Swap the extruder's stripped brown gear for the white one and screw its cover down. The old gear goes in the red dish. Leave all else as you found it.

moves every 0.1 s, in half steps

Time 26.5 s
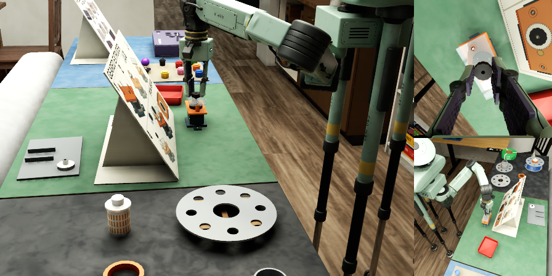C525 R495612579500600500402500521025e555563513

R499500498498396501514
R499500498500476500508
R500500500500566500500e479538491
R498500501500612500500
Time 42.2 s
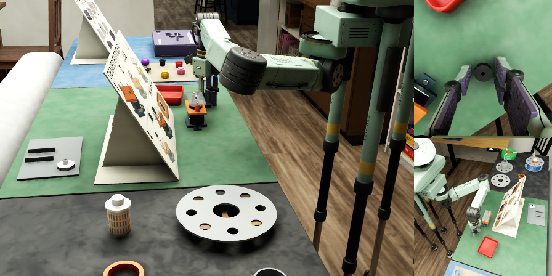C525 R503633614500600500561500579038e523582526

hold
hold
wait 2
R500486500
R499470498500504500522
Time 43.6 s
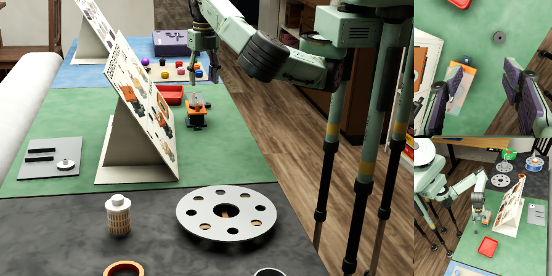C525 R499609599500600500589500545060e535571520

R480490428500536500500e551496468
R481502430498536501500e551496471
R484518437498534501500e540510474
R488530452500530500500e532512479
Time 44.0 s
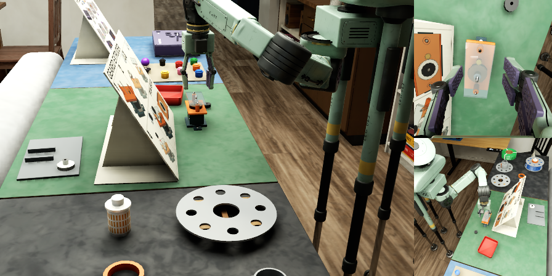C525 R496609585500600500598500521060e546572513

R493534473500518500500e526498488
R499528491498506501479e515492497
R500518500
hold
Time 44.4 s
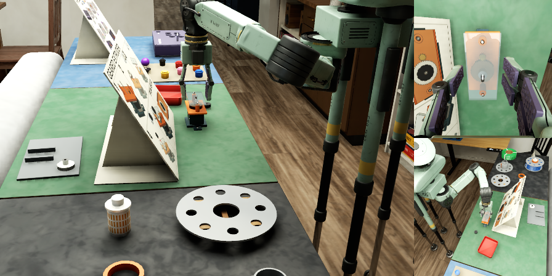C525 R495615581500600500599500512056e549572511

hold
hold
R500500500
hold
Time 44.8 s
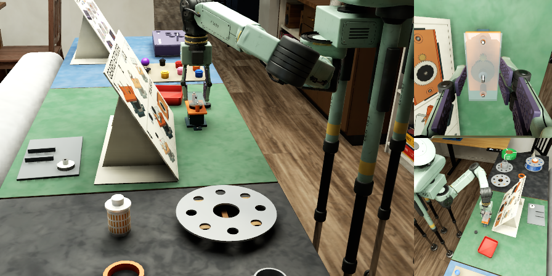C525 R495615581500600500599500512047e549572511

hold
R500490500
R500478500
R500466497
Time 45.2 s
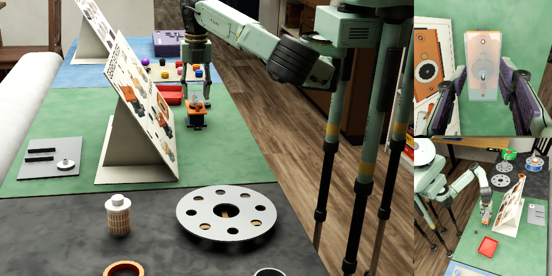C525 R495613581500600500599500513047e549571512

R501462492
R507466468
R514476441
R520492422e569502472
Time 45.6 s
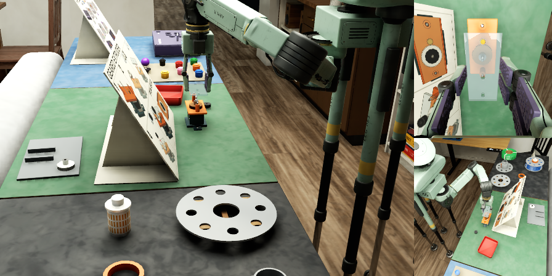C525 R496606575500600500599500513047e554570510

R523510409e586498472
R524524406e583516472
R522534408e581516479
R521544413e578510485
